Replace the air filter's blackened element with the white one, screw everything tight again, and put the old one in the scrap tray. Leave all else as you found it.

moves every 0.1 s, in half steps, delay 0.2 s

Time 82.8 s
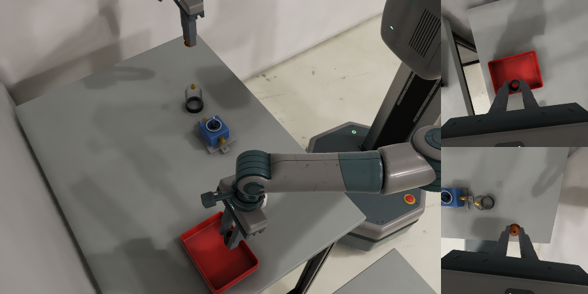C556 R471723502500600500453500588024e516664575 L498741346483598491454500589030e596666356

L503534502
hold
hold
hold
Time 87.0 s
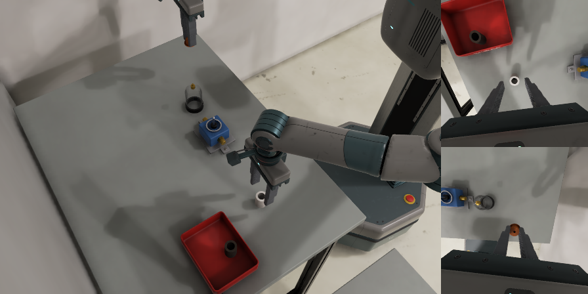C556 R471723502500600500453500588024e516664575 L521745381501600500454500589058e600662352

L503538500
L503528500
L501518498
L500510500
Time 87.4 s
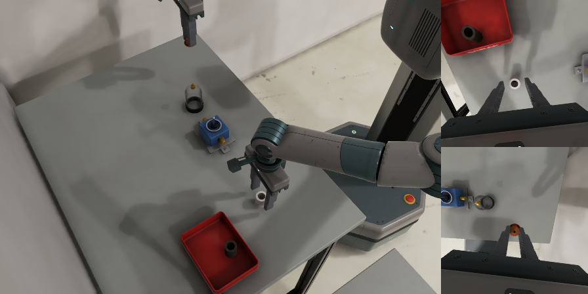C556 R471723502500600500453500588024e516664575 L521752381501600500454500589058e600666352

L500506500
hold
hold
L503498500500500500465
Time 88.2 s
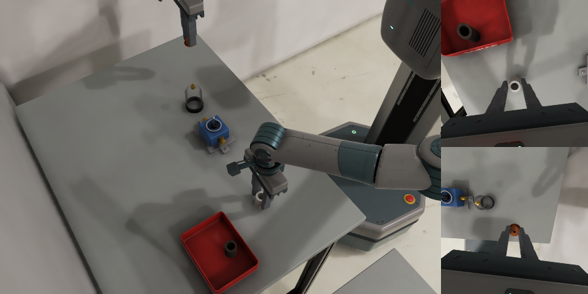C556 R471723502500600500453500588024e516664575 L521755381501600500454500589037e599667352

hold
L504474498499500502490
L506446499
L500404503
L492376514
L476366537
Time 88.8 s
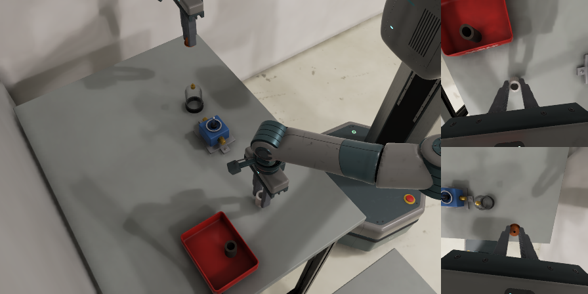C556 R471724502500600500453500588024e516664575 L521752381500600500454501589030e600666352

L462374564
L445402596
L434432621e418466598
L427462639e408482614
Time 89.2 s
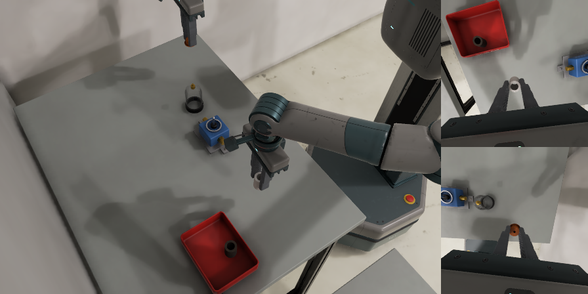C556 R472723502500600500453500588024e516664575 L518732385500600500454500589030e598656355

L424480646e408492624
L423490648
L423496643
L426506637502500501500
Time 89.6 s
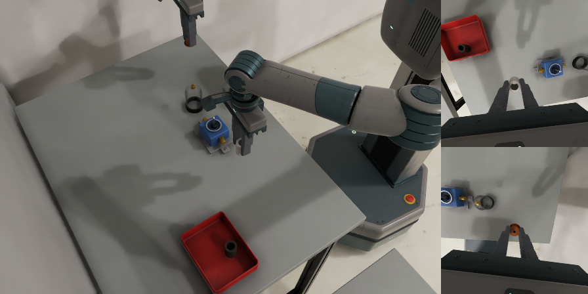C556 R471724502500600500453500588024e515664575 L506724406501600499454501589030e584651372

L433518628
L450534600
L470548568
L487552533
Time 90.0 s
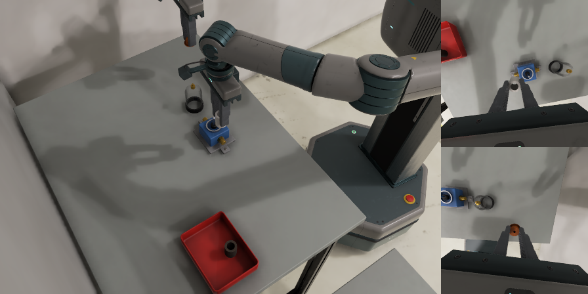C556 R471724502500600500453500588024e515664575 L493725428502600500454501589030e571654394

L499548512
L503536502
L504524501
L504514501
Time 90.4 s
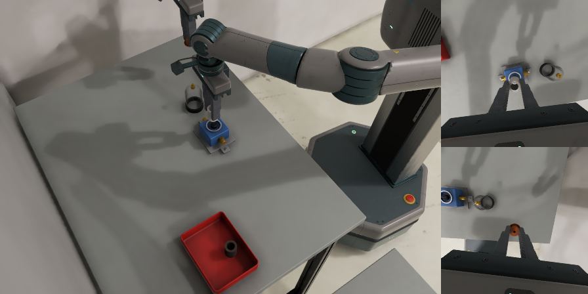C556 R471724502500600500453500588024e515664574 L489733437501600500454501589030e567659403

hold
hold
hold
hold
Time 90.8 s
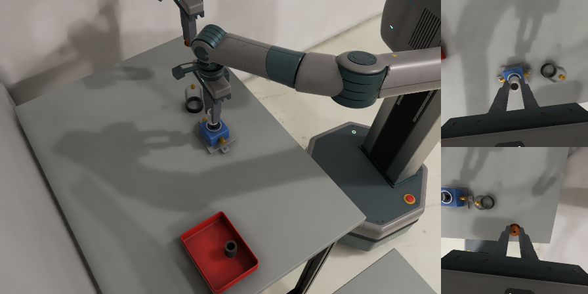C556 R471723502500600500453500588024e516664575 L489736437501600500454500589030e567661402

hold
hold
L504496498
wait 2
L506500499
L508506499
L508512499
L508516499
L507516501
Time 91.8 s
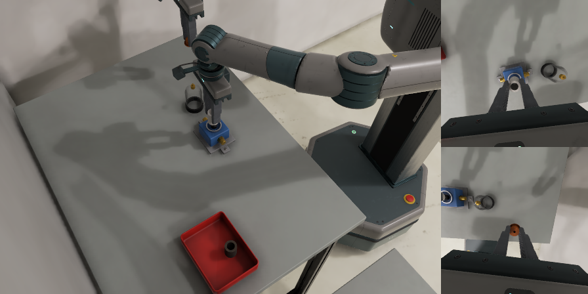C556 R471724502500600500453500588024e515664574 L489736437501600500454500589030e567661402

L506514499
L506514499
L506512499
L506512499
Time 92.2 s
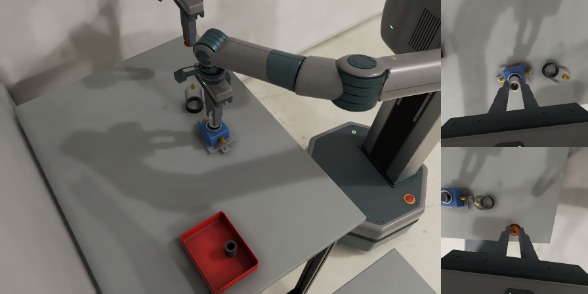C556 R471724502500600500453500588024e515664574 L490739437501600500454500589030e567662401

L506514499
L504520498
L504498498500500500500
hold
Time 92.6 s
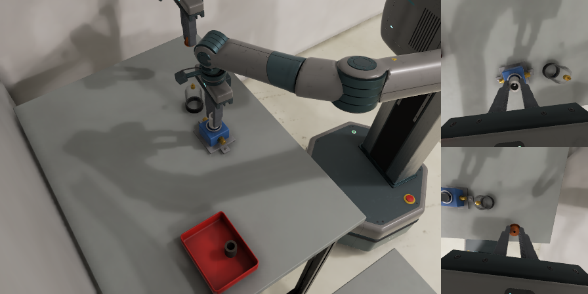C556 R472723502500600500453500588024e515664574 L490740437500600500454500589030e567663401

hold
L506490499500500500500
hold
hold
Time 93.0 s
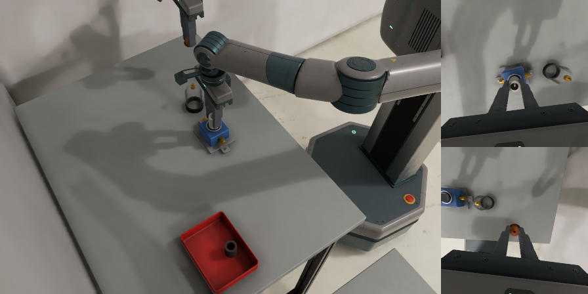C556 R471724502500600500453500588024e515664574 L490740437500600500454500589030e567663400

L506494499
L506488499
L506486499
hold
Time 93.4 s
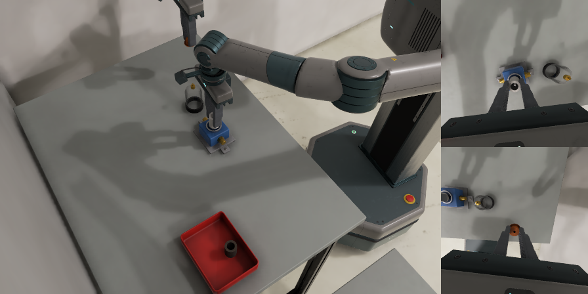C556 R471723502500600500453500588024e515664574 L490740437500600500454500589030e567663401

L503492500
hold
L503496500
hold
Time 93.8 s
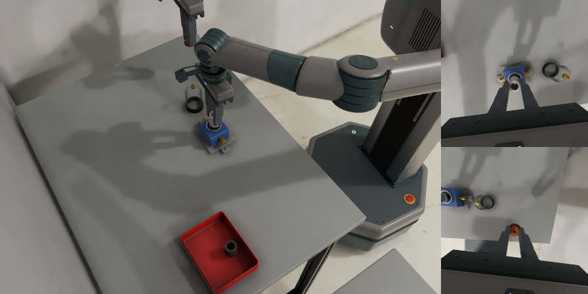C556 R471723502500600500453500588024e515664574 L490739437500600500454500589030e568662400

hold
L503500500
L501504498
L500510500
L498512499
L501514498
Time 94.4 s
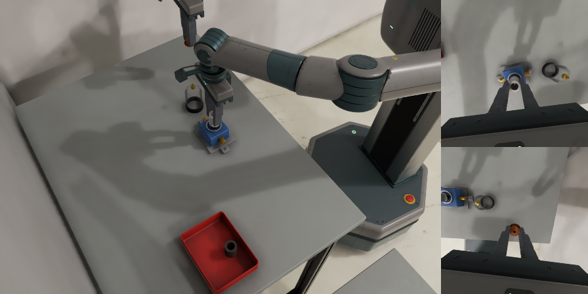C556 R471723502500600500453500588024e515664574 L490739437500600500454500589030e567662401

L501514498
L504512498
L504512498
hold
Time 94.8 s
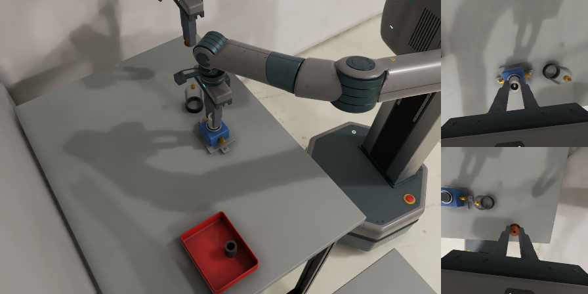C556 R471724502500600500453500588024e515664574 L489741437500600500454500589030e567664401

L504504498
hold
hold
L504500498500500500518
hold
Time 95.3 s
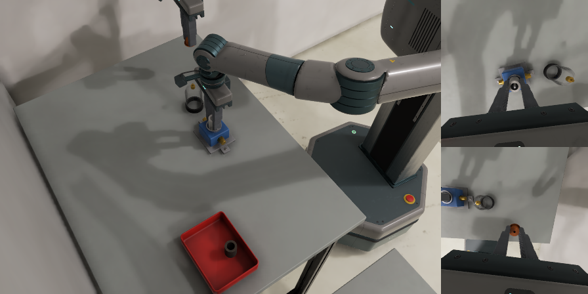C556 R471723502500600500453500588024e515664574 L489743437500600500454500589030e567665401

hold
hold
L503486500
L503462500
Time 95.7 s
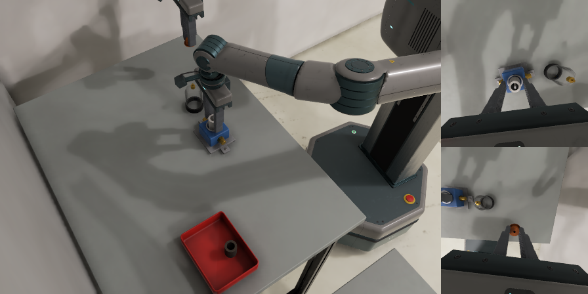C556 R471724502500600500453500588024e515664574 L489743437500600500454500589048e567665401

L504430498
L511400489
R506496492500496500500 L523388470
R511496470500486500500 L536394437
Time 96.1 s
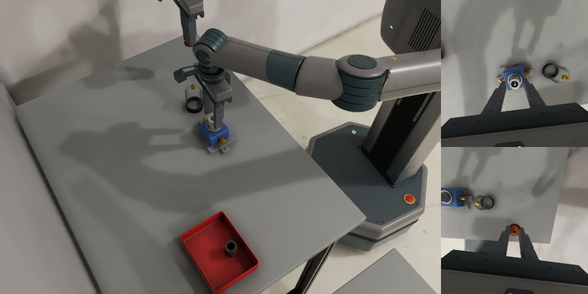C556 R471724502500600500453500588024e515664574 L489737437500600500454500589048e567662401

R517498440500476500500 L551416405
R524500404500468500500 L563446374
R531502377502466501500 L568472355
R539502356502464501500 L571492345
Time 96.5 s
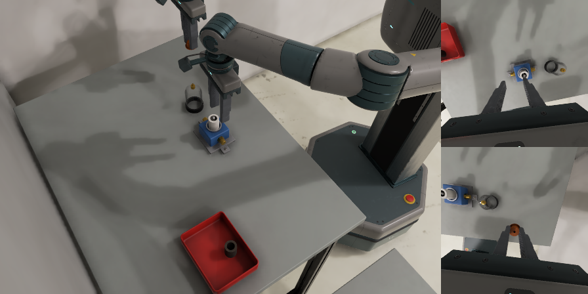C556 R472723499501600500448500585024e515664572 L494722430500600500454500589048e572652393

R548502345499464502500 L573500341500500497500
R555500342499464502500e488494369 L577500340
R556500341497464500500 L579496344
R553504338499464502500 L580492349e584500409
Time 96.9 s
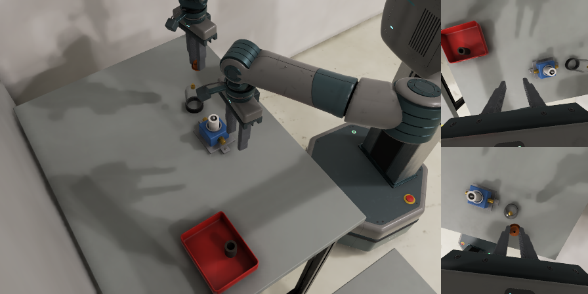C556 R478724477500600501432499574024e511664554 L505719405500600500454500589048e584650372

R548512345500466500500 L572492366501500498500e576500425
R540522364499466502500 L555494394
R532528398499468502500 L535498426
R518530438497476500500 L518498461
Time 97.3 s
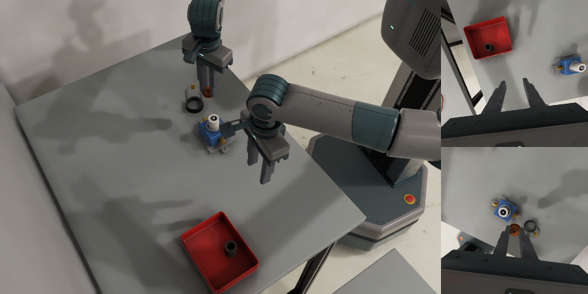C556 R487725448500600501417500556024e511663532 L518718378500600500454500589048e599649356

R508528471
R502524491
R501516498
hold
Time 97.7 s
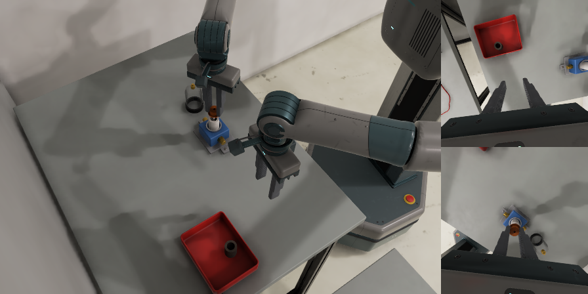C556 R490730437500600501411500546024e513666520 L521718371501600501454500589048e605650352

hold
hold
hold
hold
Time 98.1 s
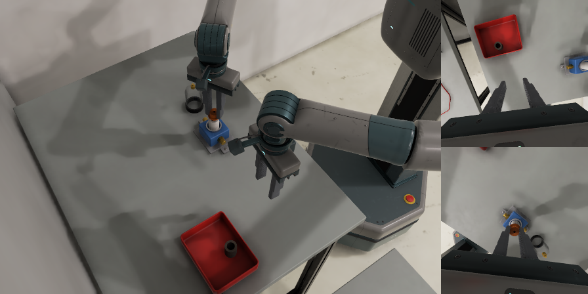C556 R490732437500600500411500545024e513667519 L521718371501600500454500589048e605650352

hold
R502498504 L502498504
R501498506 L501498506
R499498507 L499498507
R501498506
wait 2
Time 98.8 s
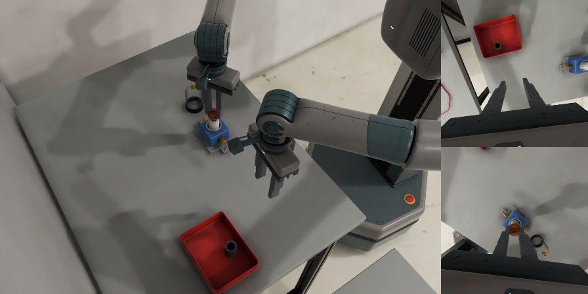C556 R490732437500600500411500546024e513667520 L521718371501600500454500589048e604650352

hold
R502500501
R499504502 L502498501
R497508500
R497510500
R500512500
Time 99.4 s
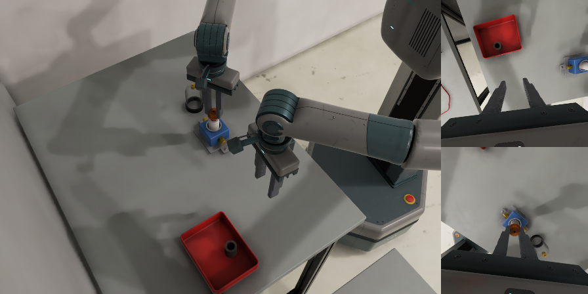C556 R490732437500600500411500546024e513667520 L521718372501600500454500589048e604650352

R502512501
R502508501
hold
hold
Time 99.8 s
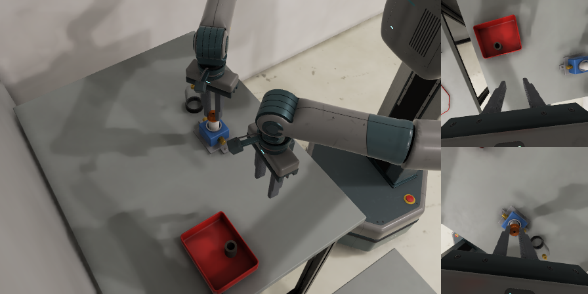C556 R489735437500600500411500545024e513668519 L521718372501600500454500589048e604650352

R500500500500508500500
R500500503500546500500
R500500503500590500500
R500500503500626500500
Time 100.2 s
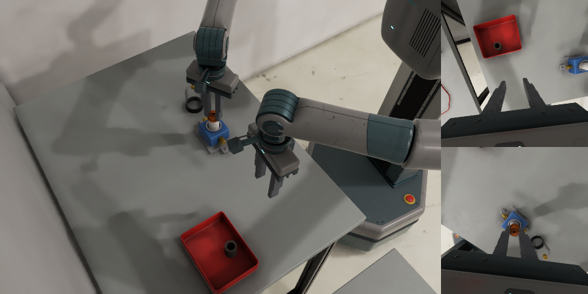C556 R489735437500600500412500548024e513669519 L521718372501600500454500589048e604650352

R500500503500642500500
R502500501500648500500
R502500501500648500500
R502500501500648500500
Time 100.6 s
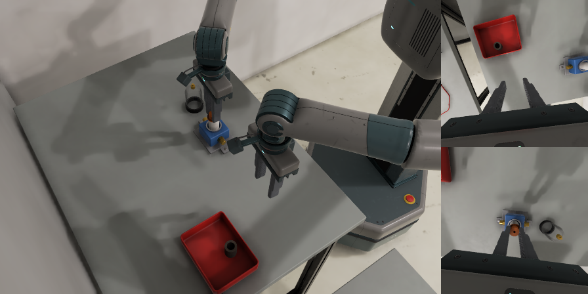C556 R489735437500600500461500592024e513669519 L521718372501600500454500589048e604650352

R502500501500648500500
R502500501500650500500
R500500500500650500500e502494494
R499500502500650500500
